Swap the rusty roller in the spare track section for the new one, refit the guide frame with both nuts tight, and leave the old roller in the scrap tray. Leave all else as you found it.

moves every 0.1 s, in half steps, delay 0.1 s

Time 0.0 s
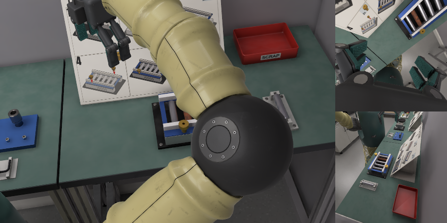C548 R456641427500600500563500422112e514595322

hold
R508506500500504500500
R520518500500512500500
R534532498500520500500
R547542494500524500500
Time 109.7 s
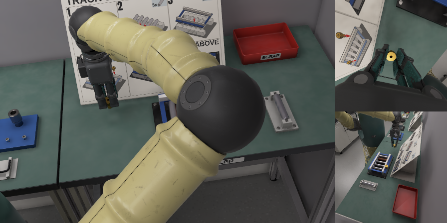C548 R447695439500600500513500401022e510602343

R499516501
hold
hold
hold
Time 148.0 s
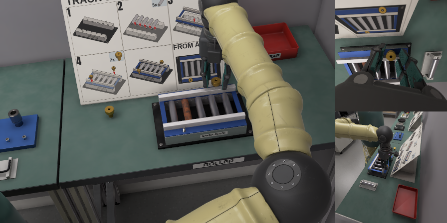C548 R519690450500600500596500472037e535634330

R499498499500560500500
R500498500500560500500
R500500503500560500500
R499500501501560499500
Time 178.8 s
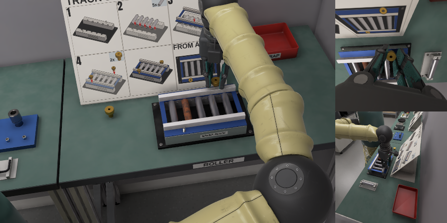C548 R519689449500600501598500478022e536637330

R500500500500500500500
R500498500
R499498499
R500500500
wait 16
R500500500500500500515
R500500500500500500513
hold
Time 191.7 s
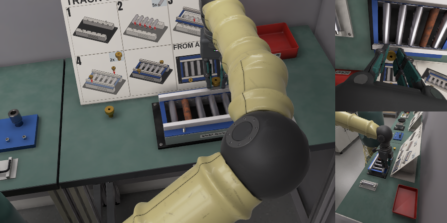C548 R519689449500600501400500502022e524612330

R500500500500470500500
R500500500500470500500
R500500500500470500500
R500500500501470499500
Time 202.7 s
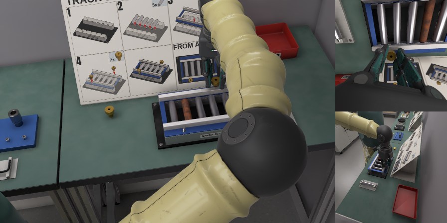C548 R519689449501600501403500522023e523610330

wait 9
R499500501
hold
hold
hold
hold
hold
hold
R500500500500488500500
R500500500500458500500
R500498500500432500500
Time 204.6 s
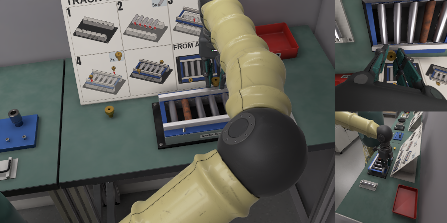C548 R519689449501600501401501514022e524611330

R500498500500422500500
R500498500500422500500
R499498501500424500500
R499500499501424499500
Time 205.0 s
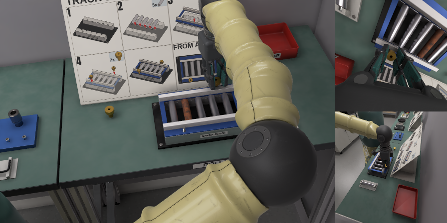C548 R519689449500600501410500457022e528618329

R499500499501422499500
R499500499499422499500
R500498500499422499500
R500498500501422499500
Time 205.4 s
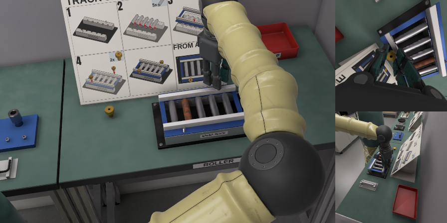C548 R519689449500600501450501414022e531624329

R500498500501422499500
R500498500501424499500
R500498500501424499500
R500498500501422499500
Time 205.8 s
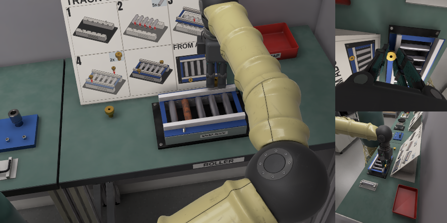C548 R519689449499600501507501400022e533629329

R500498500501422499500
R500498500501422499500
R500498500501424499500
R500498500501424499500
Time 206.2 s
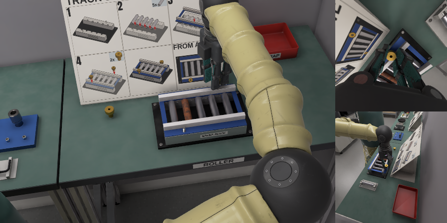C548 R519689449499600501562501422022e535633329

R500498500501422499500
R500498500500422497500
R500498500501436499500
R500498500501466499500
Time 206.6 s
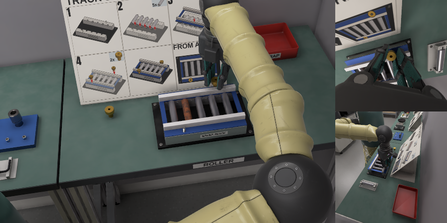C548 R519689449499600501595501469022e537637330

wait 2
R500500500500500500500
R500498500
R499498501
R499496501
hold
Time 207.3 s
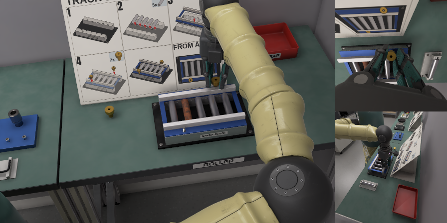C548 R519689449499600501597501478022e537637330

R499500501
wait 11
R499500499
hold
hold
hold
hold
R500500500500500500514
R500500500500500500513
hold
hold
hold
hold
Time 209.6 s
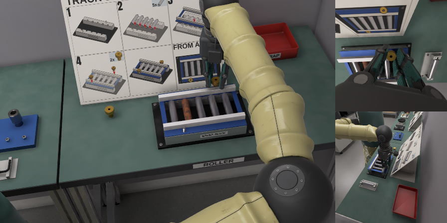C548 R519689449499600501597501478027e537637330

hold
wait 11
R499498501
hold
R500498500
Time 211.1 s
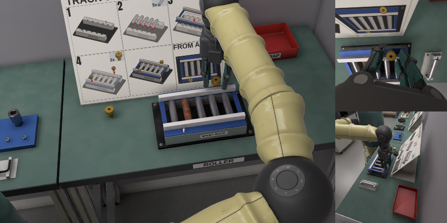C548 R519689449499600501597501478036e537637330

hold
R500498497
hold
hold
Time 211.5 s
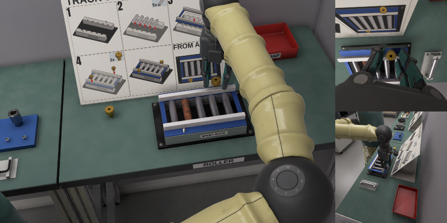C548 R520689449499600501597501478035e537637329

hold
R499500501500514500500
R499500501500538500500
R499500501500554500500
R499498501500560500500
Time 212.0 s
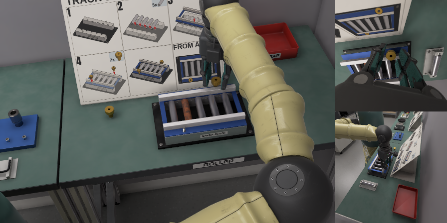C548 R519689449499600501591501459035e536636329

R499498501500562500500
R500498500501560501500
R500500500501560501500
R500500500500560500500
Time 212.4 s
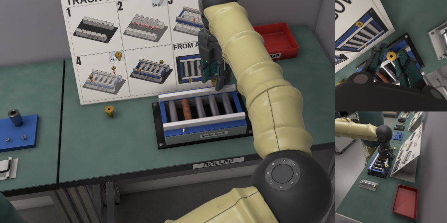C548 R519689449499600502563502422035e535632329

R499498501499560501500
R499498501499560501500
R501500499500560500500
R500500500500558500500
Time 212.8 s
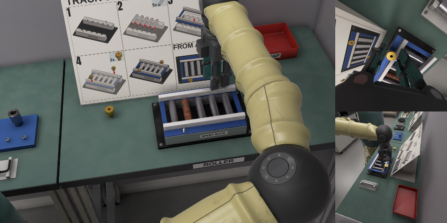C548 R520689449500600501521501402035e533628329

R497498500500558500500
R499500501501560501500
R500498500501560501500
R499498499500560500500
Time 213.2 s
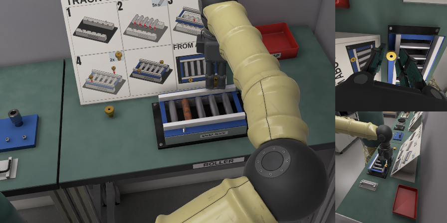C548 R519689449500600502475502403035e531624329

R497500500500560500500
R499500501500560500500
R500498500500560500500
R500500500500560500500
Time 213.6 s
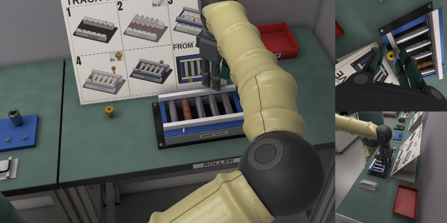C548 R519689449501600502434502424035e529620329

R500500500500560500500
R500498500501560501500
R500498500501560501500
R500500500500560500500
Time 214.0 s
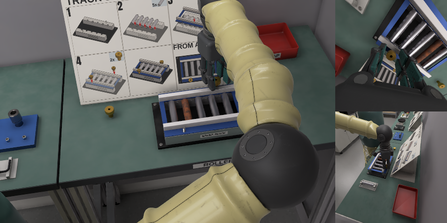C548 R519689449501600502407501462035e527615329

R499500501500558500500
R500500500499558501500
R501498499500560500500
R500498500500546500500
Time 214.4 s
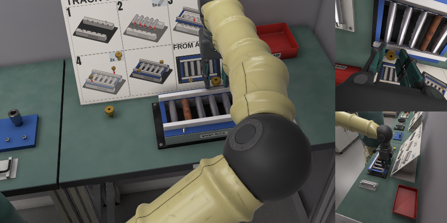C548 R520689449501600501400501507035e523611330

R497498500500522500500
hold
hold
hold
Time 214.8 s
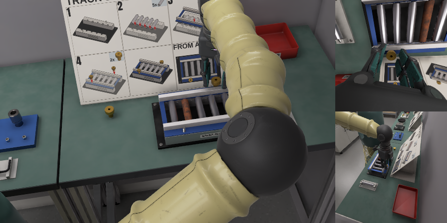C548 R519689449501600501403501523035e522610330

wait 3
R500500500500500500465
hold
hold
R500500500
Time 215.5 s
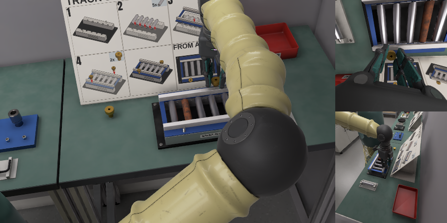C548 R519689449501600501403501523023e522610330

hold
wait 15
R500500500500482500500
R500500500500450500500
R500500500500428500500
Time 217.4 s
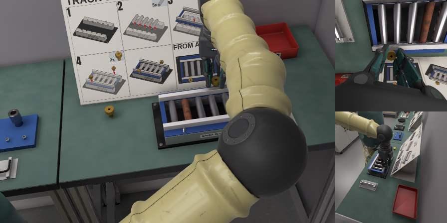C548 R519689449501600501401501512022e524612330

R500500500500422500500
R500500500500422500500
R500498500501424499500
R500498500501424499500
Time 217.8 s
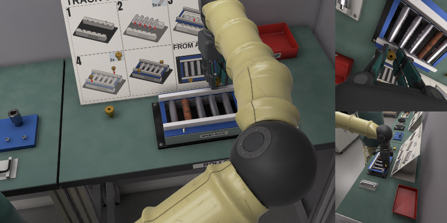C548 R519689449500600501411501454022e528618329

R500498500501422499500
R500498500501422499500
R500498500501424499500
R500498500501424499500
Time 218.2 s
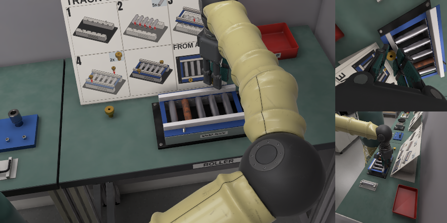C548 R519689449500600501452501412022e531624329

R500498500501422499500
R499498501501422499500
R499498501501422499500
R500498500501422499500
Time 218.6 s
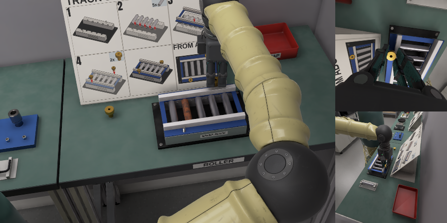C548 R519689449499600501510501401022e534629329

R499498499501422499500
R499500499501424499500
R499502501500424500500
R499502501499422499500
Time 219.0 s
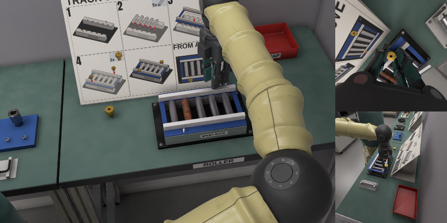C548 R519688449499600502564502423022e535634329

R499500501500422497500
R500500500501422499500
R500498500500440500500
hold
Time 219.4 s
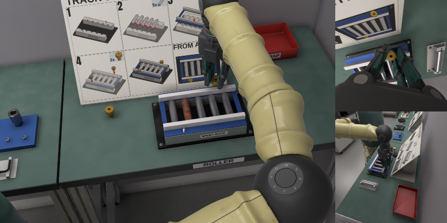C548 R519689449499600501596501472022e537637330

R499500501500494500500
hold
hold
hold
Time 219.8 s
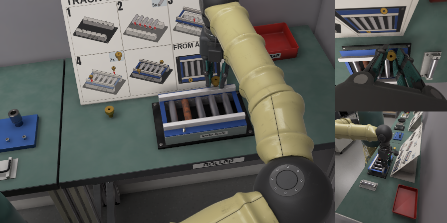C548 R519689449499600501598501478022e537637330

R500498500
hold
hold
R500496500
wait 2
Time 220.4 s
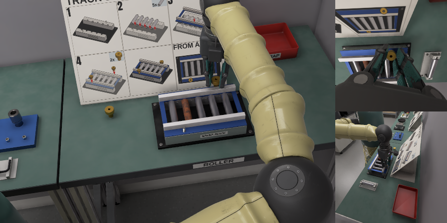C548 R520688449499600501598501478022e537637330

R499498501
R499496501
hold
R500496500
hold
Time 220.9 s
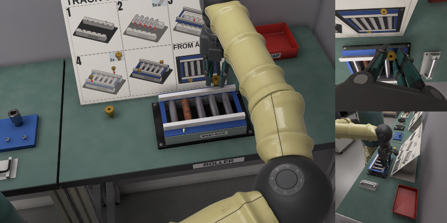C548 R519688449499600501597501478022e536637330

hold
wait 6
R499502501
hold
R500504500
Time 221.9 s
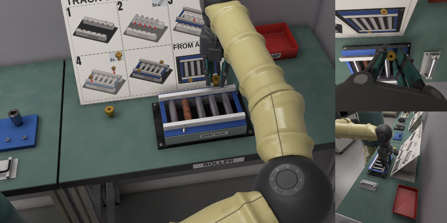C548 R519688449499600501597501478022e536637330

hold
R500502500
hold
hold
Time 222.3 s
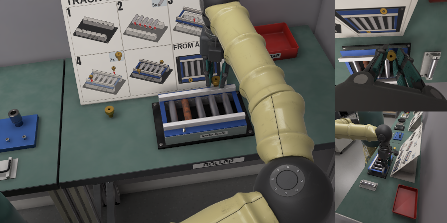C548 R520688449499600501597501478022e537637330

R500500500500500500515
R500500500500500500513
hold
hold
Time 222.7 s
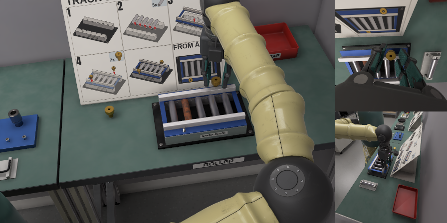C548 R520688449499600501597501478035e537637330

hold
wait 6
R499498501500514500500
R497500500500538500500
R499500499500554500500
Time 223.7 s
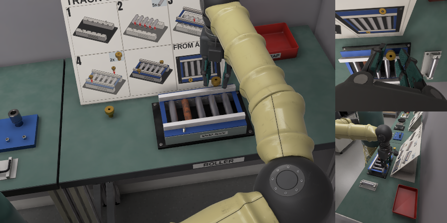C548 R520688449499600501595501470036e536636330

R500498500500560500500
R499498501500562500500
R499500501500560500500
R500500500501560501500
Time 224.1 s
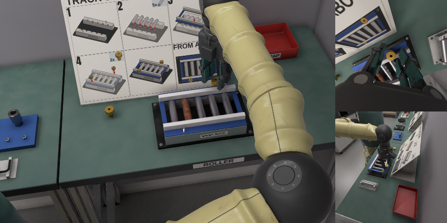C548 R519688449500600501572501430035e535633329

R500498500501560501500
R499498499500560500500
R497498500500560500500
R500500500500560500500
